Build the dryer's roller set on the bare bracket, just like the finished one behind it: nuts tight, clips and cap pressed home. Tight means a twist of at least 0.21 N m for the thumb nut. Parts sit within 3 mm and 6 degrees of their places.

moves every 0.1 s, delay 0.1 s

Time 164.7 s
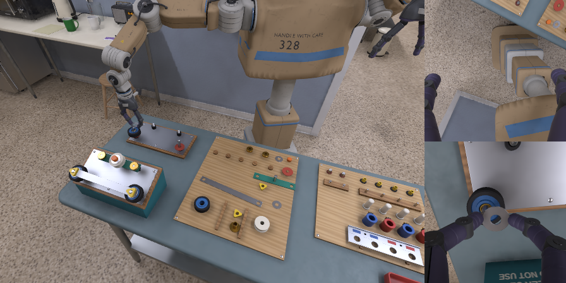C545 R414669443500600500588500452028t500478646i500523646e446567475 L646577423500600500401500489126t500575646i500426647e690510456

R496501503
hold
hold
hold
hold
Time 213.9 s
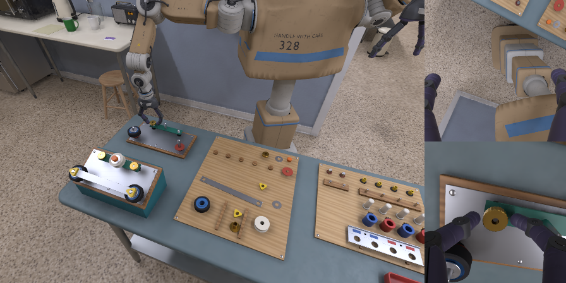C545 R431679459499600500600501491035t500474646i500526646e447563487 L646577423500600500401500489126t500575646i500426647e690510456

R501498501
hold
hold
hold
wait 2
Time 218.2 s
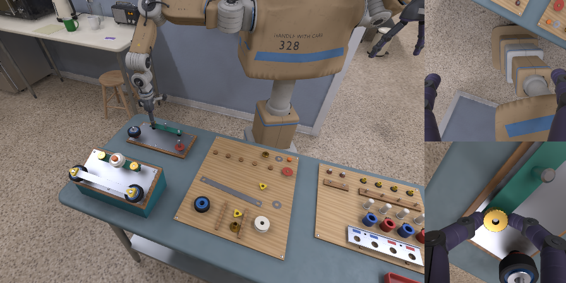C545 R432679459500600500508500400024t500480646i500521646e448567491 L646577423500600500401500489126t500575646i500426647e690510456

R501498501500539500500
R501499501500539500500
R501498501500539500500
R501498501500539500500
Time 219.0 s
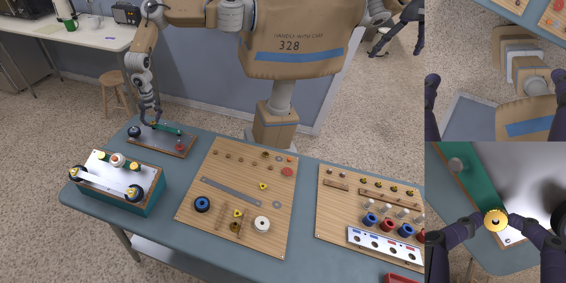C545 R432679458501600501414501449024t500480646i500521646e449571494 L646577423500600500401500489126t500575646i500426647e690510456

R501498501500539500500
R501498501500539500500
R501499501500533501500
R501498501500517501500
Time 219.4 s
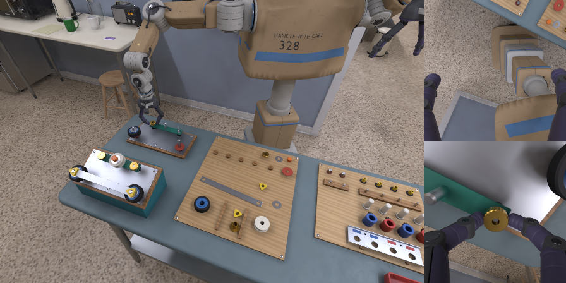C545 R432679458500600501400500506024t500480646i500521646e450574496 L646577423500600500401500489126t500575646i500426647e690510456

R501498501500505500500
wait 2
Rt500504499i500494499
Rt500501500i500499500
Rt500498500i500502500
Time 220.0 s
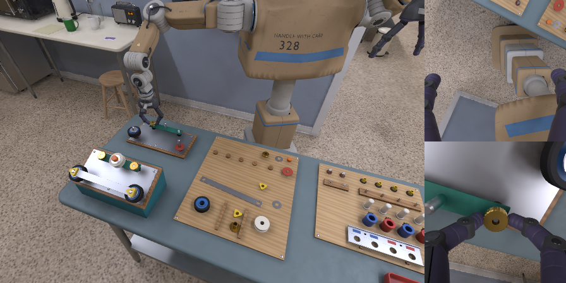C545 R432679458501600501400500508027t500479646i500522647e450574496 L646577423500600500401500489126t500575646i500426647e690510456

Rt500496500i500504500
hold
Rt500497500
hold
hold
Rt500499500
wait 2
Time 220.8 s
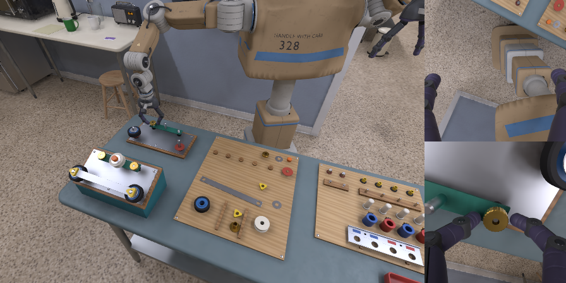C545 R432679458501600501400500508034t500474646i500525647e450574496 L646577423500600500401500489126t500575646i500426647e690510456

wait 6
R501498501500496500500
R501498501500484500500
R501499501500473500500
R500499501500469500500
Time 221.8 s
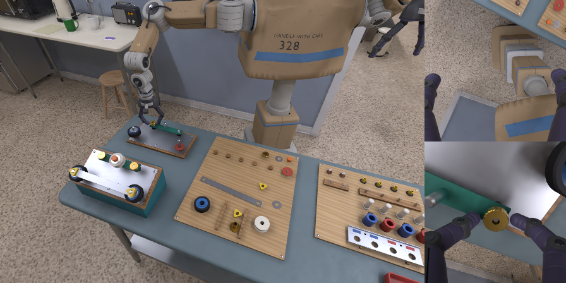C545 R432679458500600501402501479034t500474646i500525647e449573495 L646577423500600500401500489126t500575646i500426647e690510456

R500498501500469500500
R501498501499471500500
R501498501499470500500
R501498501500469500500
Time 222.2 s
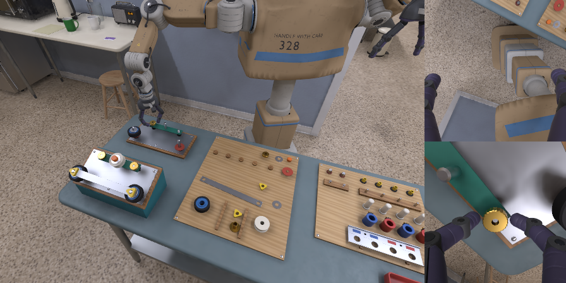C545 R432679458500600501422501438034t500474646i500525647e448570493 L646577423500600500401500489126t500575646i500426647e690510456

R501499501500470500500
R501499501500470500500
R501498501500469500500
R501498501500469500500
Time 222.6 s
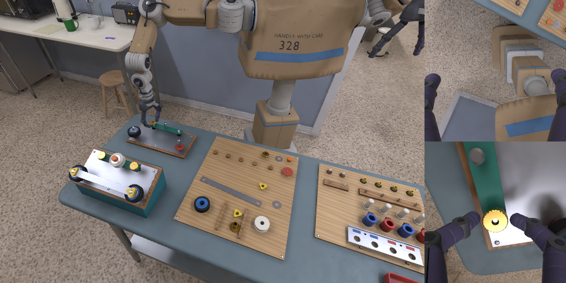C545 R432679458500600501458501409034t500474646i500525647e448567490 L646577423500600500401500489126t500575646i500426647e690510456

R501498501499470500500
R501498501499470500500
R500499501500471501500
R500499502500470501500
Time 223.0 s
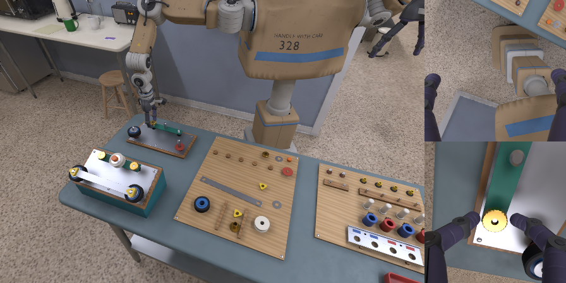C545 R432679459499600500503501400034t500474646i500525647e447565488 L646577423500600500401500489126t500575646i500426647e690510456

R501498501500470500500
R501498501500470500500
R501498502500470500500
R501498501500470500500
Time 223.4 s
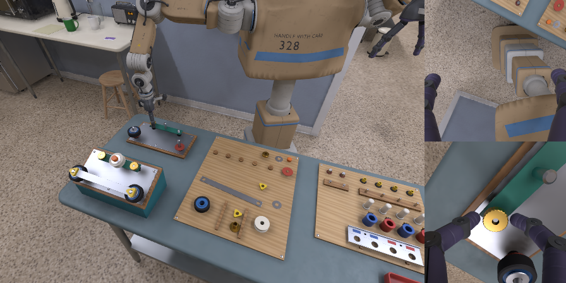C545 R432679459499600500543500410034t500474646i500525647e447563486 L646577423500600500401500489126t500575646i500426647e690510456

R502499501500470500500
R502499501500469500500
R501498501500470500500
R500498501500470500500
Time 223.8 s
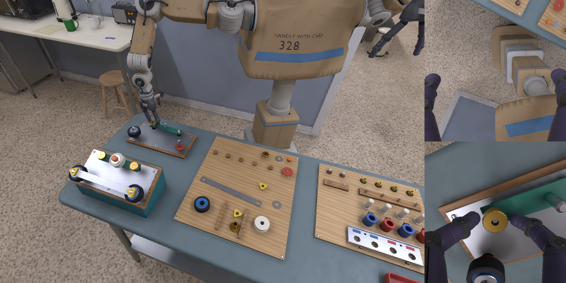C545 R432679459500600500582500443034t500474646i500525647e447561484 L646577423500600500401500489126t500575646i500426647e690510456

R501498501500470500500
R501498500499470500500
R501499501499469500500
R501499501500475500500
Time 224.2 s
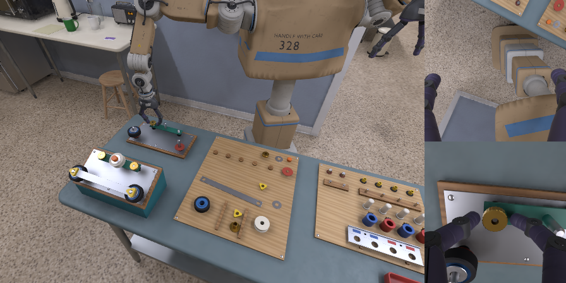C545 R431679459500600500599500485034t500474646i500525647e447560482 L646577423500600500401500489126t500575646i500426647e690510456

R501498501500486500500
hold
hold
R501499502
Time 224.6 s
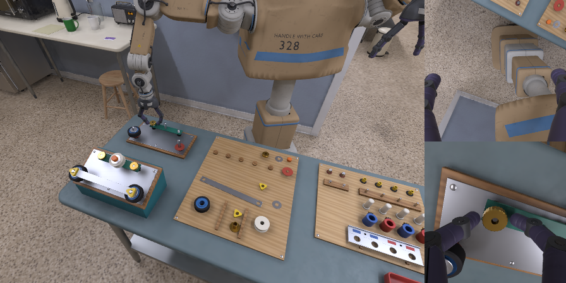C545 R432679458500600499600500492034t500474646i500525647e447560482 L646577423500600500401500489126t500575646i500426647e690510456

hold
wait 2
R500498501t500505500i500495500
hold
Rt500505500i500495500
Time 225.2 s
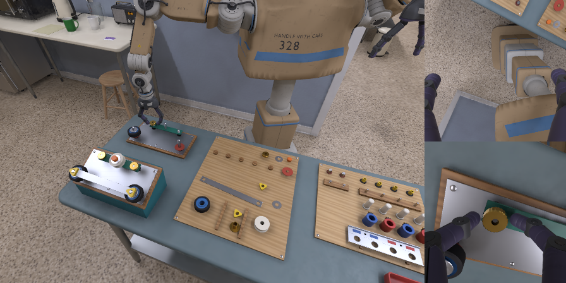C545 R431679459500600499600500492030t500476646i500523647e447560482 L646577423500600500401500489126t500575646i500426647e690510456

Rt500505500i500494500
Rt500502499i500497499
Rt500505498i500492497
Rt500507497i500489496
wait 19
R501498501500504501500
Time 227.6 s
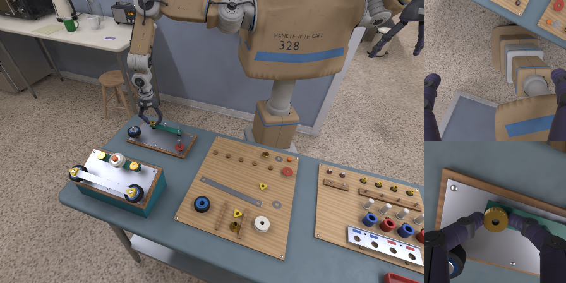C545 R431679459500600499600500492024t500480646i500521647e447560482 L646577423500600500401500489126t500575646i500426647e690510456

R501498501500513501500
R501498501500520500500
R501498501500522500500
R501498501500523500500
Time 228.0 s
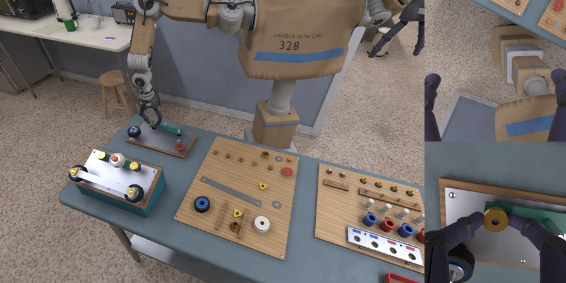C545 R431679459499600500594500467024t500480646i500521647e447560482 L646577423500600500401500489126t500575646i500426647e690510456

R501498501500523500500
R501498501500519500500
R501498501500510500500
hold
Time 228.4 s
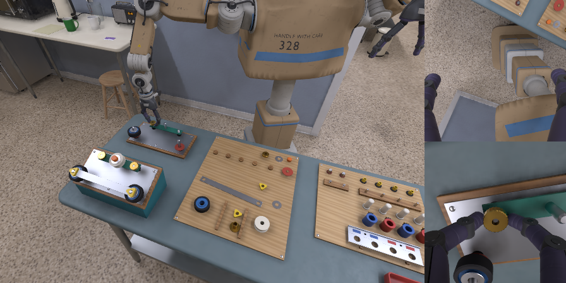C545 R431679459500600500582500443024t500480646i500521647e447560483 L646577423500600500401500489126t500575646i500426647e690510456

hold
Rt500504499i500494498e500496492
Rt500501500i500499500
Rt500498500i500502500
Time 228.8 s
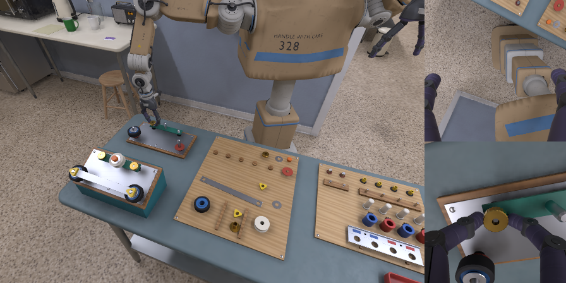C545 R431679459500600500582500443025t500479646i500521647e447559481 L646577423500600500401500489126t500575646i500426647e690511456

Rt500496500i500504500
hold
hold
Rt500499500
Rt500499500i500501500
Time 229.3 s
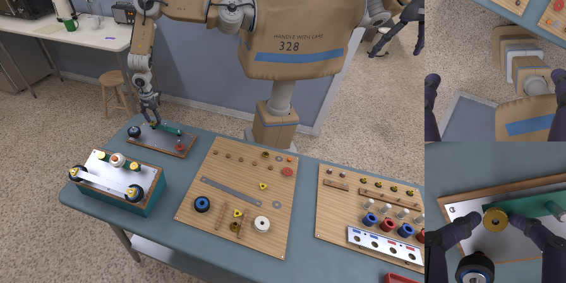C545 R431679459500600500582500443034t500474646i500525647e447559481 L646577423500600500401500489126t500575646i500426647e690511456

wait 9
R501499501500490500500t500497500i500502500
R501499501500478500500
R501498501500466500500t500498500
R501498502500456500500
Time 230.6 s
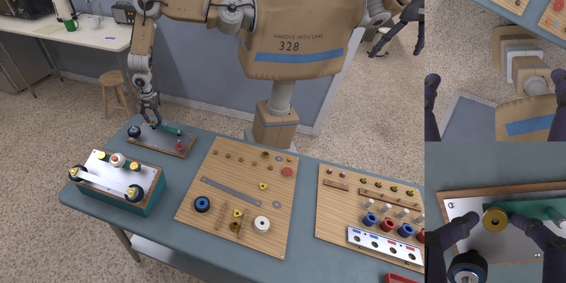C545 R431679459500600500593500464038t500472646i500527647e447559480 L646577423500600500401500489126t500575646i500426647e690511456

R500498501500452500500
R500498501500451500500
R501498501499451500500
R501499501499451500500e500499498
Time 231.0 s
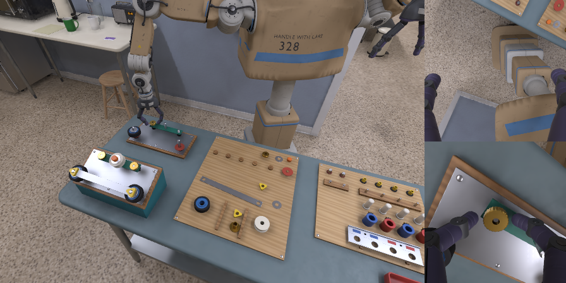C545 R431679458500600500590500543039t500472646i500527647e447557477 L646577423500600500401500489126t500575646i500426647e690511456

R501499502500452501500
R501499502500452501500
R502499501500452500500
R502499501500452500500
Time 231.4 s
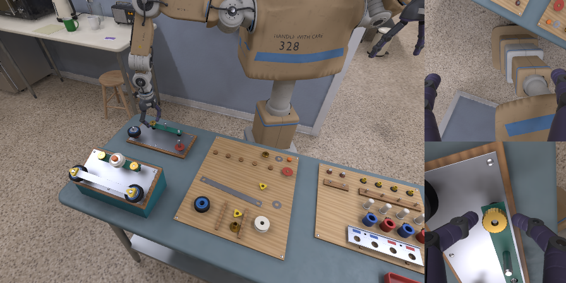C545 R431679458500600500538500593039t500472646i500527647e447557476 L646577423500600500401500489126t500575646i500426647e690510456

R501498500500451500500
R501498501500451500500
R501499501500451500500e500501499
R501499501500453500500
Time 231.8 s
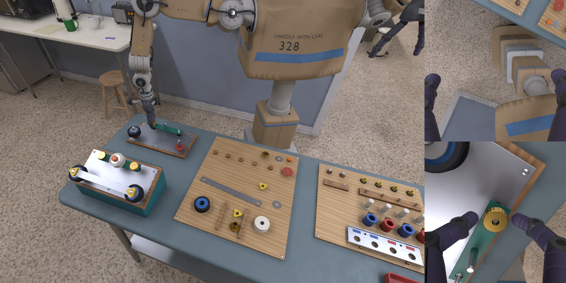C545 R432679458500600500465500594039t500472646i500527647e447556474 L646577423500600500401500489126t500575646i500426647e690511456

R501498501500461500500
R501498501500473500500
R501498501500485500500
hold
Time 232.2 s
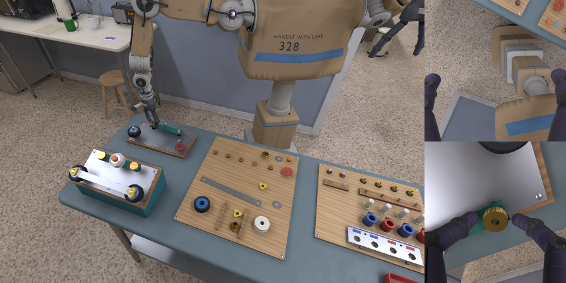C545 R432679458500600501430500571039t500472646i500527647e447556473 L646577423500600500401500489126t500575646i500426647e690511456

hold
Rt500505500i500495500
hold
Rt500505500i500495500
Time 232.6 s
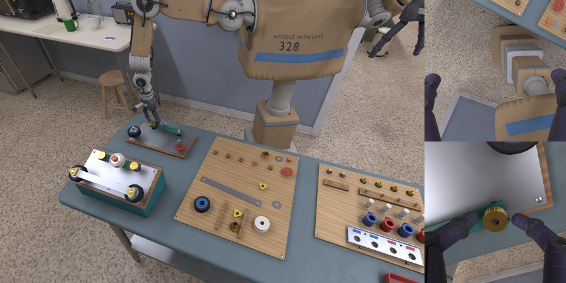C545 R432679458500600500429500570034t500474646i500525647e447556473 L646577423500600500401500489126t500575646i500426647e690511456

Rt500505500i500494500
Rt500505500i500495500
Rt500501500i500499500
Rt500503499i500494498
Rt500507497i500489496
Rt500509497i500486495
hold
Rt500509497i500486495
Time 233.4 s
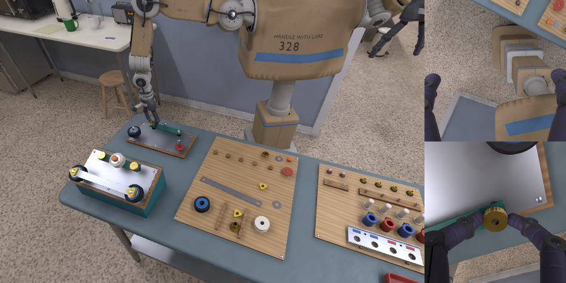C545 R432679458500600500429500570024t500479646i500520646e447556473 L646577423500600500401500489126t500575646i500426647e690511456

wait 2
R501498501500510500500
R501498501500523500500
R501498501499535500500
R501498501499544501500
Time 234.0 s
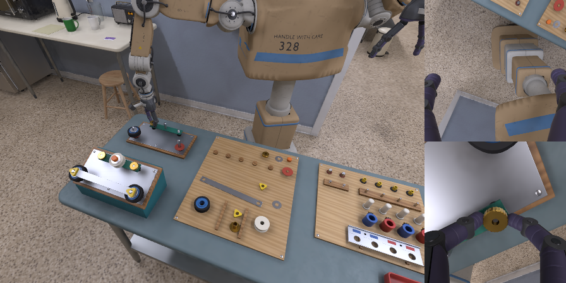C545 R432679458500600500462500593024t500479646i500520646e447556474 L646577423500600500401500489126t500575646i500426647e690511456

R501498501500548500500
R501498502500549500500
R501498502500550500500
R501498501500550500500e499503507
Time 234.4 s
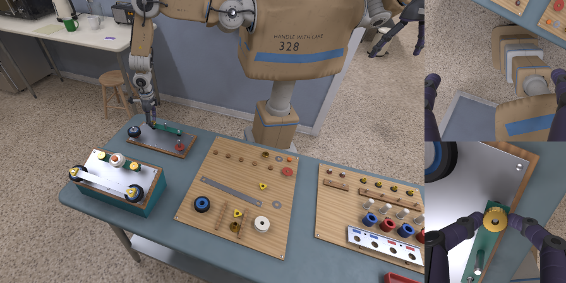C545 R431679458500600500535500594024t500479646i500520646e447556475 L646577423500600500401500489126t500575646i500426647e690511456

R501498501500550500500
R501498501500549500500
R501498501500549500500
R501498501500550500500
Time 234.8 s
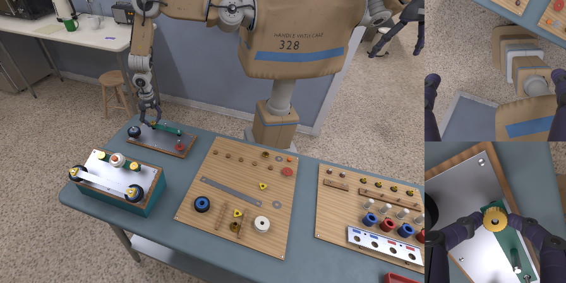C545 R431679458500600500590500544024t500479646i500520646e447558477 L646577423500600500401500489126t500575646i500426647e690510455

R501498501500550500500
R501498501500549500500
R501498501500549500500e500504506
R500498502500549500500
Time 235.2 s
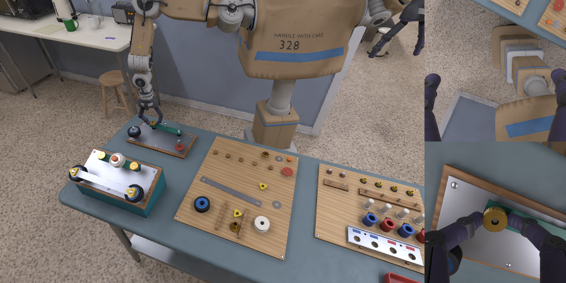C545 R431679458500600500598500481024t500479646i500520646e447559479 L646577423500600500401500489126t500575646i500426647e690510456

R500498502500550500500
R500498501500549500500
R501498501500550500500
R501498502500549501500
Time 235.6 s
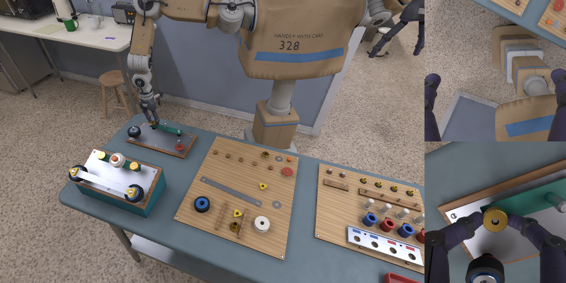C545 R432679459500600500558500418024t500479646i500520646e447560481 L646577423500600500401500489126t500575646i500426647e690510456

R501498501499549501500e500505508
R501498501499549500500
R501498501500550500500
R501498502500549500500
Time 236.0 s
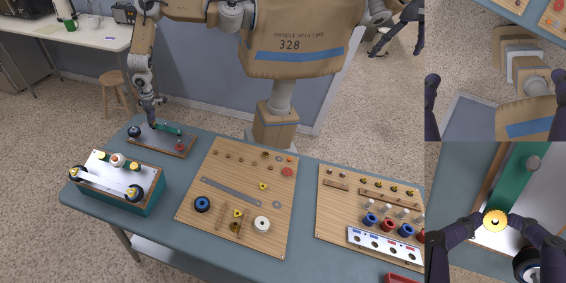C545 R432679459499600500486500401024t500479646i500520646e447561484 L646577423500600500401500489126t500575646i500426647e690510455

R501498502499549500500
R501498502499547500500
R501498502500539500500e501506507
R501498502500528500500
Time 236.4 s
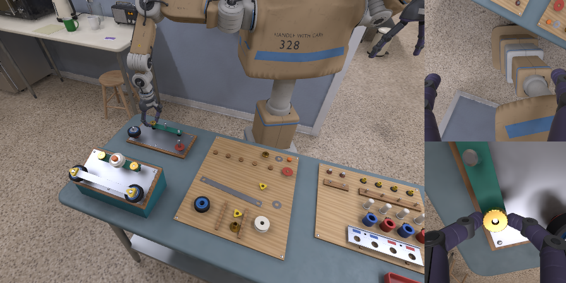C545 R432680459499600500424500435024t500480646i500520646e447563487 L646577423500600500401500489126t500575646i500426647e690510456

R501497502500515500500
hold
R501498501
hold
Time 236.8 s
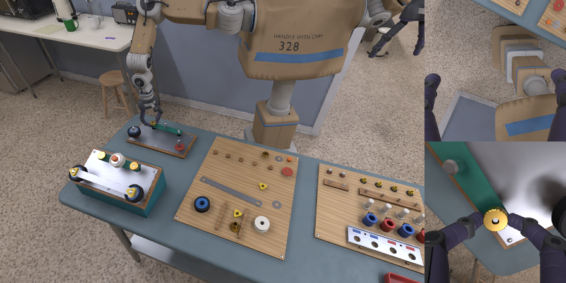C545 R432679459500600501418500442024t500480646i500520646e447564488 L646577423500600500401500489126t500575646i500426647e690510456

Rt500507498i500490497
Rt500502499i500497499
Rt500499500i500501500
Rt500497500i500503500
Rt500495500i500505500
Rt500494500i500505500
Rt500496500
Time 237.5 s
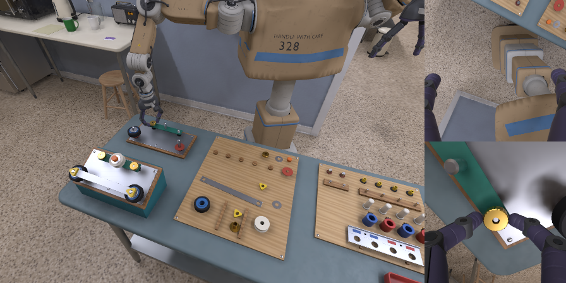C545 R432679459499600501419500442034t500474646i500525647e447564488 L646577423500600500401500489126t500575646i500426647e690510456

hold
R501498501500499500500
R501498501500490500500
R501499501500478500500
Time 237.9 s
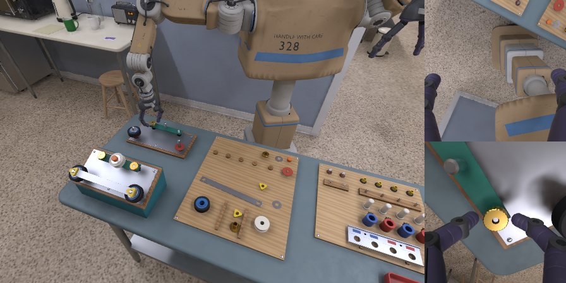C545 R432679459500600501422500437038t500472646i500527647e447563487 L646577423500600500401500489126t500575646i500426647e690510456

R501499501500464500500
R501499501500455500500
R501499501500452500500
R501498501500450500500
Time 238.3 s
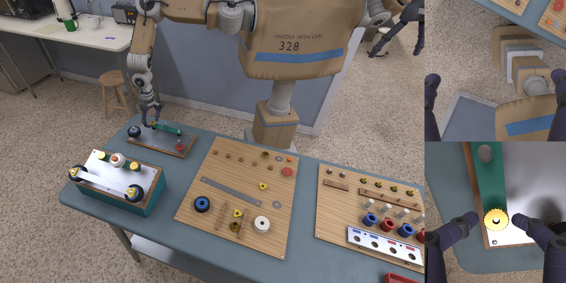C545 R432679459499600501466500406038t500472646i500527647e447561484 L646577423500600500401500489126t500575646i500426647e690510456

R501498501500450500500
R501498501500451500500e500498496
R501499501500449500500
R501499501500451500500
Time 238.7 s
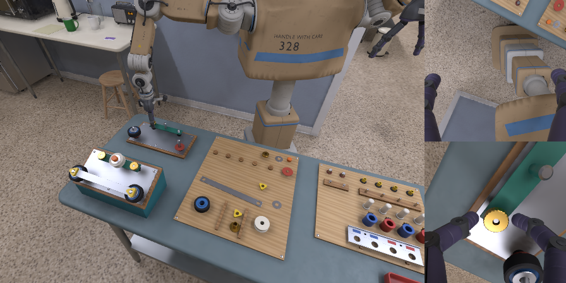C545 R432679459499600500541500409038t500472646i500527647e447560482 L646577423500600500401500489126t500575646i500426647e689511456

R501498500500451500500
R501498501500449500500
R501498501500450500500
R501499501500449500500e499499497
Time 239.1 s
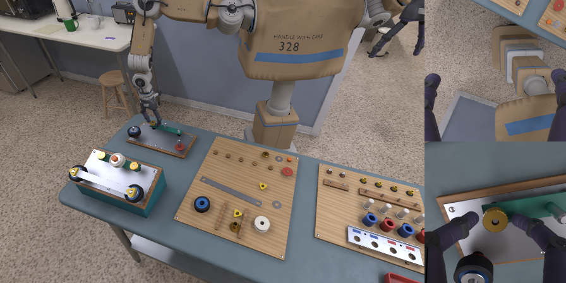C545 R432679459500600500596500471038t500472646i500527647e447558479 L646577423500600500401500489126t500575646i500426647e689511456

R501499501500450500500
R500499501500450501500
R501499502500450501500
R501498502500450500500
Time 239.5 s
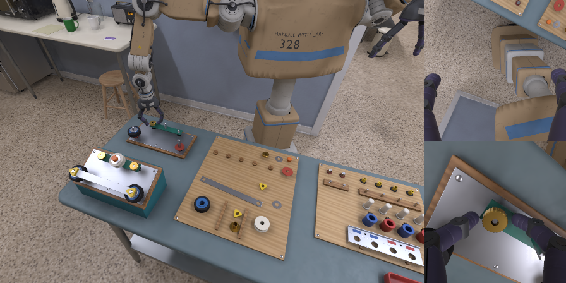C545 R431680459499600500589501546038t500472646i500527647e447558477 L646577423500600500401500489126t500575646i500426647e690510455

R501498501500450500500
R501498501500450500500
R501498501500449500500
R501498501500450500500
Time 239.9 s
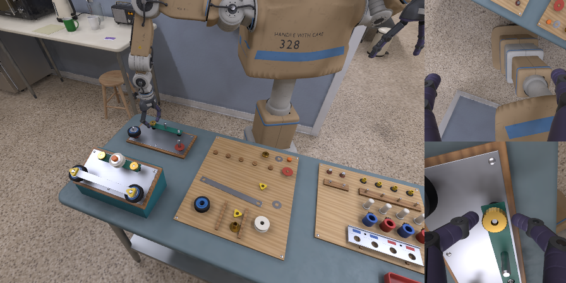C545 R431679459500600500541500591038t500472646i500527647e447557475 L646577423500600500401500489126t500575646i500426647e690510455

R501498501500451500500e501500499
R501499501500450500500
R501499501500449500500
R501498501500451500500
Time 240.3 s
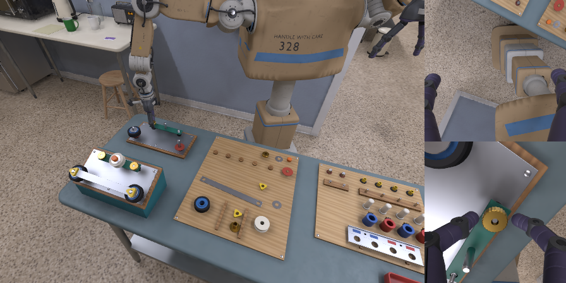C545 R432679458500600500458500591038t500472646i500527647e447556474 L646577423500600500401500489126t500575646i500426647e690511456

R501499501500461500500
R500498501500473500500
R500498501499486500500
R501498501500495500500
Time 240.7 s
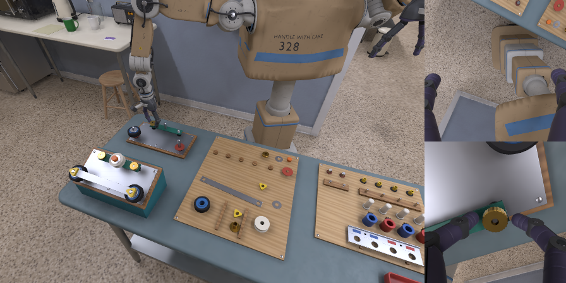C545 R432679458500600500424500565038t500472646i500527647e447556473 L646577423500600500401500489126t500575646i500426647e690511456

R501498501500499500500
hold
hold
Rt500505500i500495500
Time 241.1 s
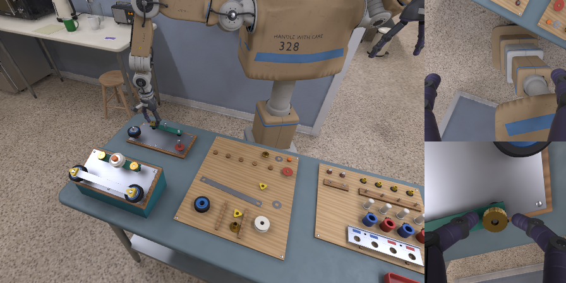C545 R432679458500600500423500564038t500473646i500527647e447556473 L646577423500600500401500489126t500575646i500426647e690511456

hold
Rt500505500i500495500
Rt500505500i500495500
Rt500505500i500495500
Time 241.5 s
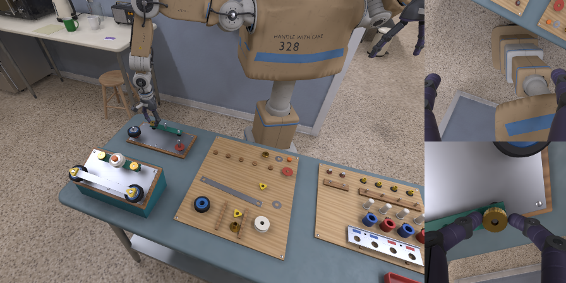C545 R432679458500600500423500564027t500478646i500522647e447556473 L646577423500600500401500489126t500575646i500426647e690511456

R501499502t500499500i500495500
Rt500503499i500496499
Rt500506498i500491497
Rt500511496i500488495
hold
Rt500511497i500487496
Rt500510497i500487496
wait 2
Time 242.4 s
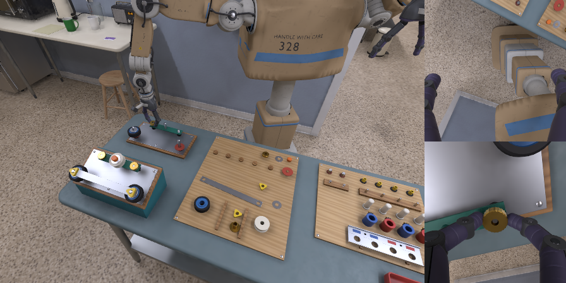C545 R432680458500600500423500564024t500479646i500520646e447556473 L646577423500600500401500489126t500575646i500426647e690511456

R501498501500510500500
R501498501500522500500
R501498501500534500500
R501498501500543500500
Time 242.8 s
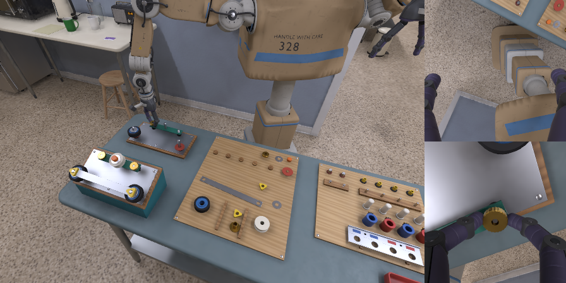C545 R432680458500600500446500584024t500479646i500520647e447556473 L646577423500600500401500489126t500575646i500426647e690511456

R501498501500546500500e499503506
R501498501500546500500
R501498501500547501500
R501498501500548501500
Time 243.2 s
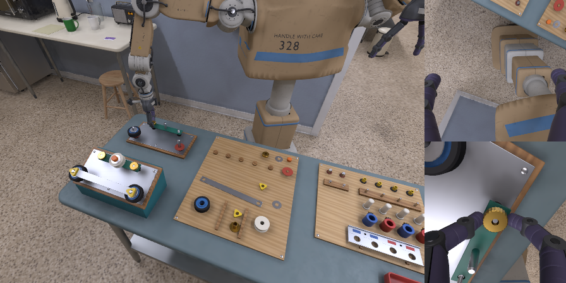C545 R431679458500600500523500597024t500479646i500520647e447557475 L646577423500600500401500489126t500575646i500426647e690510456

R501499501499548500500
R501499501499548500500
R501498502500547500500
R501498502500546500500e500503506
